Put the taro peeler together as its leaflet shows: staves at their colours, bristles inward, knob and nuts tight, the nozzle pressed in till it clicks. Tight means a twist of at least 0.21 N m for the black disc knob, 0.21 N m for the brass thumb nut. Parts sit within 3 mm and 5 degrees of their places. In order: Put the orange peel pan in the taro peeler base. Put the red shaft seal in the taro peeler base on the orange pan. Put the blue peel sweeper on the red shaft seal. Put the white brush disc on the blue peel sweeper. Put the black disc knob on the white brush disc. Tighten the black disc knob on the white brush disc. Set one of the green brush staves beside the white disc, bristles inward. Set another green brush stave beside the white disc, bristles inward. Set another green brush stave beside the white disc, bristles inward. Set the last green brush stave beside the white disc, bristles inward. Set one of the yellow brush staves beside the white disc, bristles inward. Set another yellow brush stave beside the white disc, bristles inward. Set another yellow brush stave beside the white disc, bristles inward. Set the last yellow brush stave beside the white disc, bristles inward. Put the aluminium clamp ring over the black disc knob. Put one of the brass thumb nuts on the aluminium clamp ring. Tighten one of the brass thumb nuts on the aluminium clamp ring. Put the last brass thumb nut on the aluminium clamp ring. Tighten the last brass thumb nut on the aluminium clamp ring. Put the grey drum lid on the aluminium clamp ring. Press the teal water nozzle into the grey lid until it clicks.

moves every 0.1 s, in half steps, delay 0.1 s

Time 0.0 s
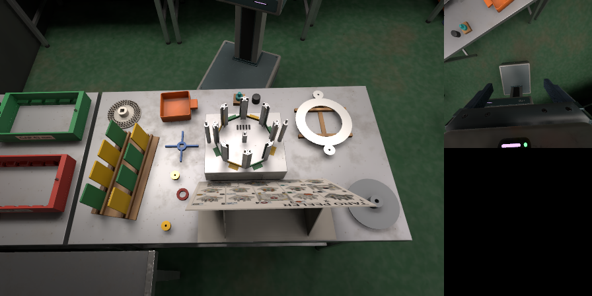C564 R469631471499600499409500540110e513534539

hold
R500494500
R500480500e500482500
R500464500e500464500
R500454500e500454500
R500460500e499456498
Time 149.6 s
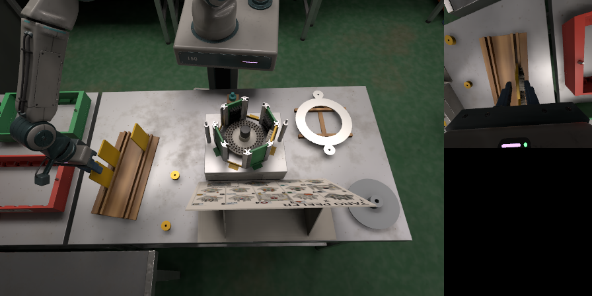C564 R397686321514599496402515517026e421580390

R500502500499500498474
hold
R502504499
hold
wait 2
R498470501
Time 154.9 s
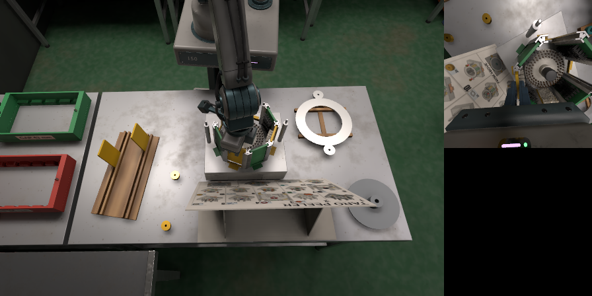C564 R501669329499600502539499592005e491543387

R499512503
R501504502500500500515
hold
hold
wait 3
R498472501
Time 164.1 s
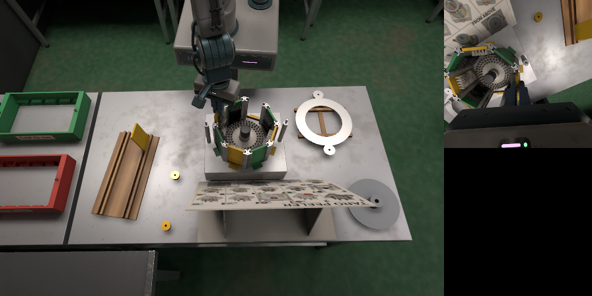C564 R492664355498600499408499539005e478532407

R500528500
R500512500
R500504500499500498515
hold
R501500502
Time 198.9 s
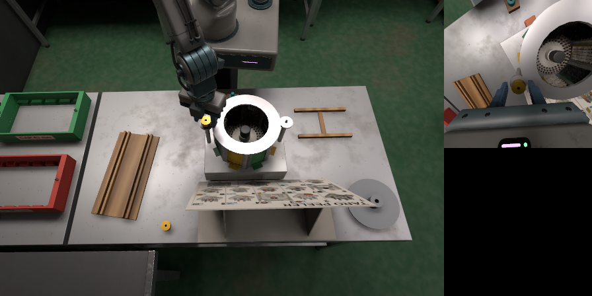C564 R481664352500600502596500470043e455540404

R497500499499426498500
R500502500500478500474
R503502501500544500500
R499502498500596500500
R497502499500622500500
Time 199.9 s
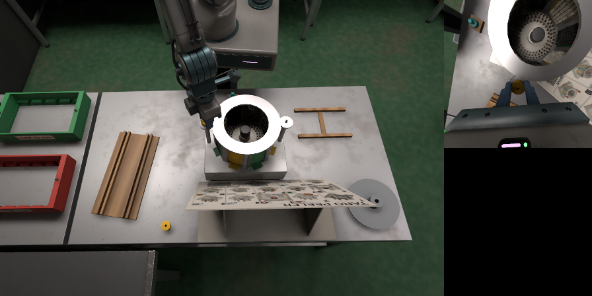C564 R483664352502600500537499407027e460538403

R496502501501626502500
R496502501501626502500
R497502503500628500500
R497502503500628500500
R497500503503628501500
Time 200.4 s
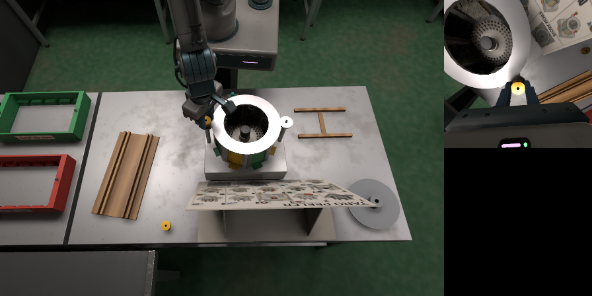C564 R485664349501600498432499426027e471535403

R497500503502628499500
R498500505500626500500
R498500505502626499500
R498500505502628499500
R498500507500628500500
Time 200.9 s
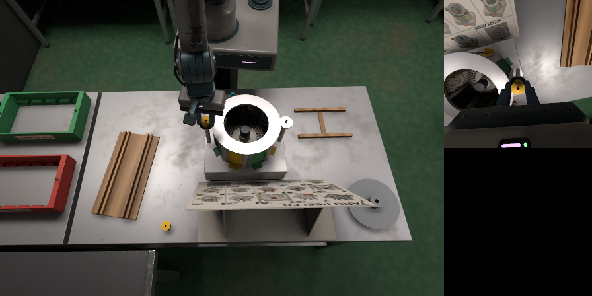C564 R483664347499600498404500529027e480534403

R498500507500628500500e523498500
R498500507502626499500
R499502504500626500500
R499502504500628500500
R501502504500628500500
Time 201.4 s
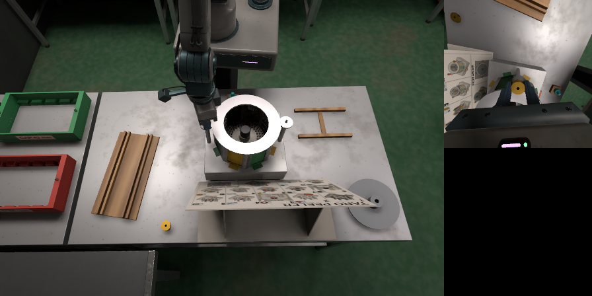C564 R480664348498600500484500599027e487534402

R501502504500628500500
R501502504500626500500
R501502504500626500500
R501502502500626500500
R501504502500628500500
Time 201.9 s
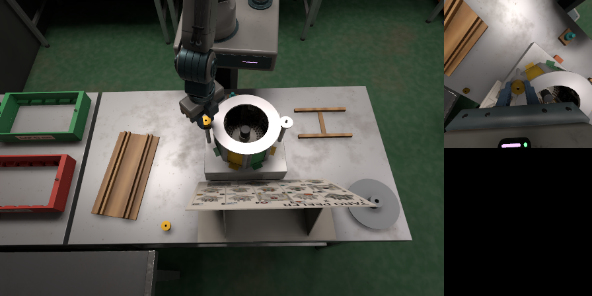C564 R479664350499600502582500557027e495534402

R500504500500628500500
R500504500500620500500e549512493
R498504501500576500500
R498502501500532500500
hold
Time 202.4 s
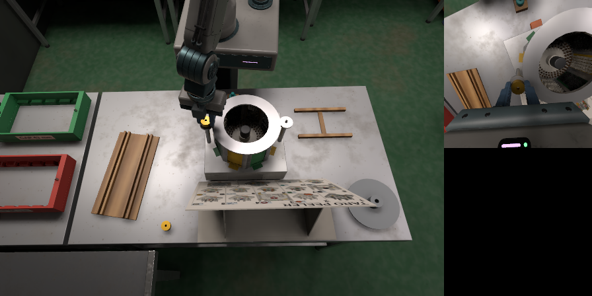C564 R481664352501600502596500472027e505536401

hold
R500500500
hold
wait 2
R497500499500450500516e499500498
R497502499500400500500
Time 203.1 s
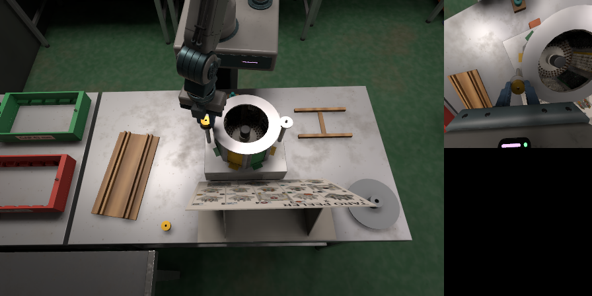C564 R481664352501600502596500472027e505536401

R497502499500376500500
R500500500500376500500
R500500500500376500500
R500500500500374500500
R500500500499374498500
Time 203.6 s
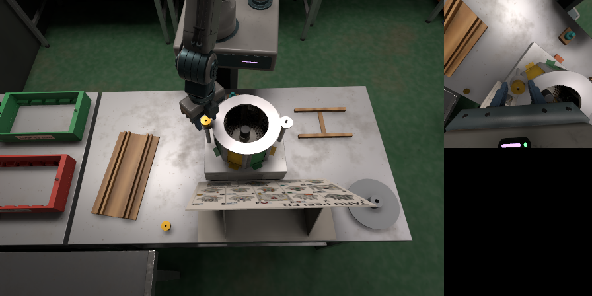C564 R479664350498600502568500573043e499535401

R500498500501376497500
R500498500500376500500
R500500500500376500500
R501500502500374500500
R500500500500374500500
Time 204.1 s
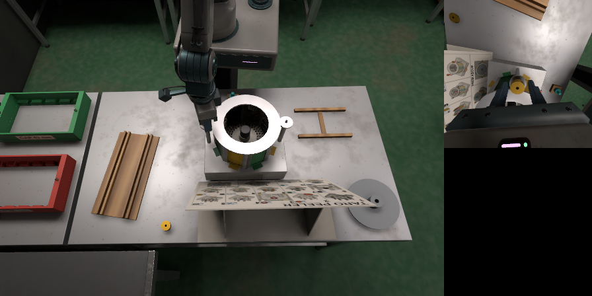C564 R481664348498600500464499593043e490534402

R500500500500376500500
R500500500502376499500
R500500500502376499500
R500502500500376500500
R500502500500376500500
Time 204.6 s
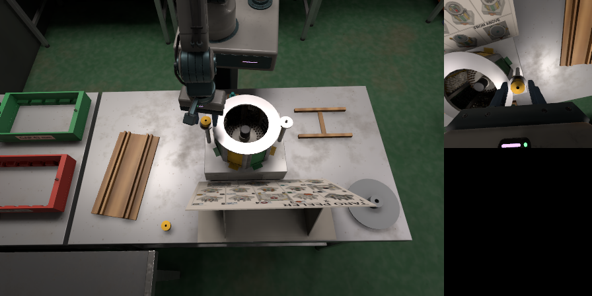C564 R483664348499600499400499508043e483534402

R498500501500374500500
R497500499500374500500
R498500501500376500500
R500500500500376500500
R501500502500376500500
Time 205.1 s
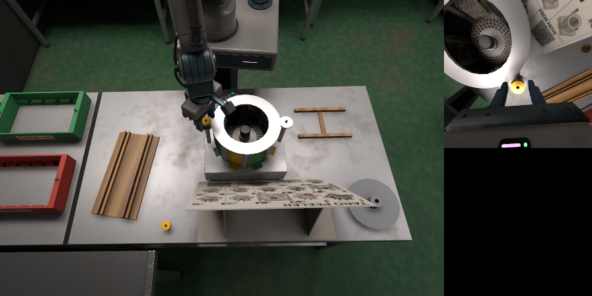C564 R484664350501600499450499414043e475535403

R501500502502376499500
R501500502502374499500
R500500500499374498500
R500500500499376498500
R500500500500376500500
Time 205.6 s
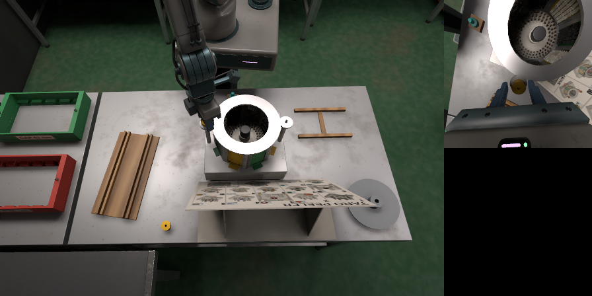C564 R482664352502600501556500417043e465537403

R500500500500376500500e445520501
R500500500500376500500
R497498499499384498500
R499500498500424500500e460518500
R500500500500478500474
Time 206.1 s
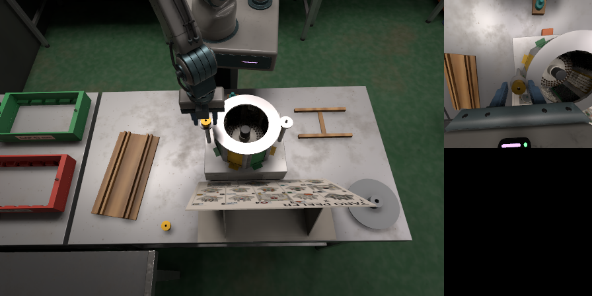C564 R480664351500600502600499509043e452541403

R501500502500546500500
R501500502500596500500
R498500501500622500500
R498500501500628500500
R498500501501628502500
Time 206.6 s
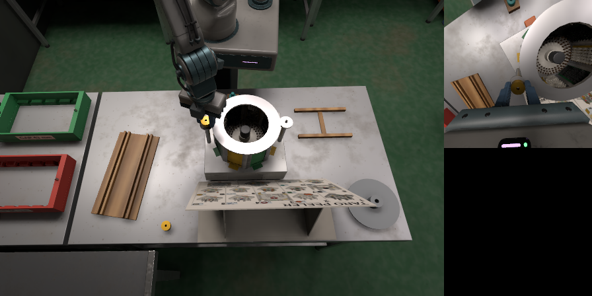C564 R482664352502600501587499451029e456540403

R498500501501628502500
R498500501501628502500
R496500501501628502500
R496500501501626502500
R494500502501626502500
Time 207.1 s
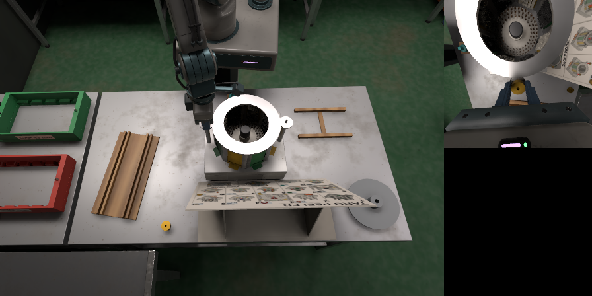C564 R484664351502600499493499400029e468536403

R494500502500628500500
R494500502500628500500
R497500503502626499500
R497500503502626499500
R497500503502628499500
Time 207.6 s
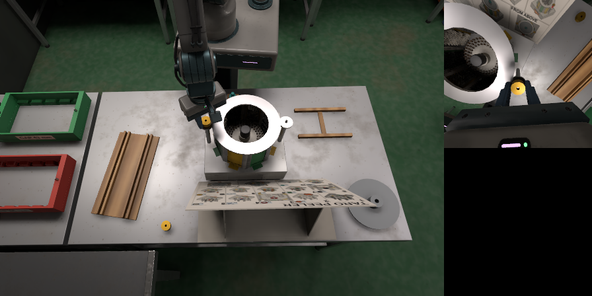C564 R484664348500600498407499463029e477535403

R498500505502628499500
R498500505502626499500
R498500505502626499500
R498500505502628499500
R498500505502628499500
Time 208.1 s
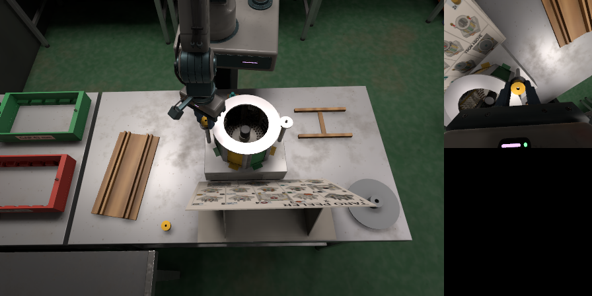C564 R482664347498600499426500568029e485534402

R499500504500626500500
R499500504500626500500
R499500503500626500500
R501500502500628500500
R501500502500628500500
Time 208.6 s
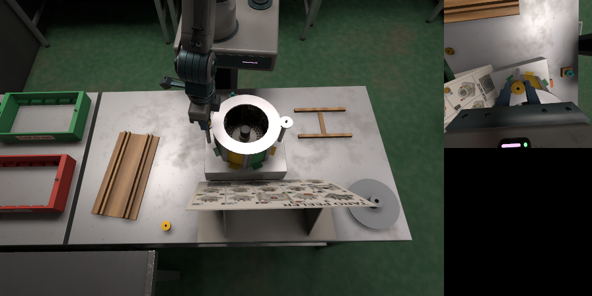C564 R479664349498600501529499596029e493535401

R501500502500626500500
R501500502500624500500
R501500502500624500500
R500500500500626500500
R498502501500618500500
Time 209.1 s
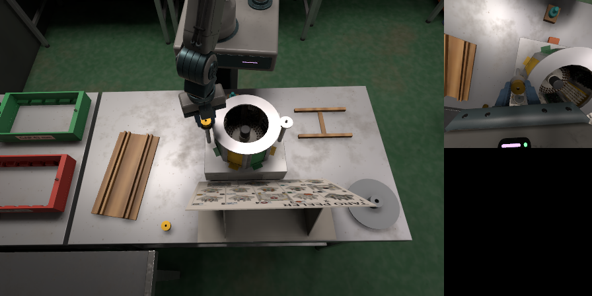C564 R480664351500600502599499515029e502536401

R497500499500576500500e534510494
hold
R497500499500504500500
hold
R497500499500492500514
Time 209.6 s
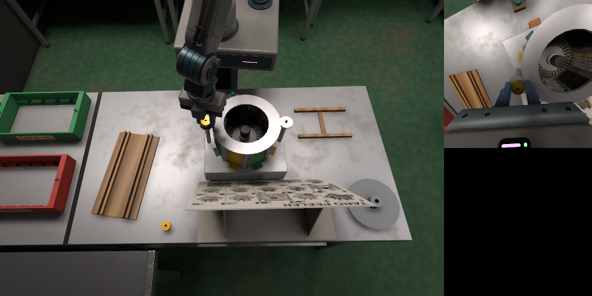C564 R481664352501600502595499470029e509538400

R497500499500452500500
R497500499500406500500
R500500500500382500500
R500500500500378500500
R500500500500378500500
